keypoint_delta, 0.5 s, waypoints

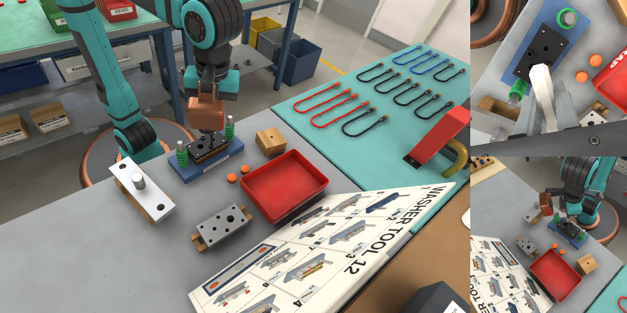R -33 406 450, -2 100 0, 100 2 -6, 15. Camera 575, 5 77 63, 100 -6 0

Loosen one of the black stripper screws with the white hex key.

R498503502516501498486500500
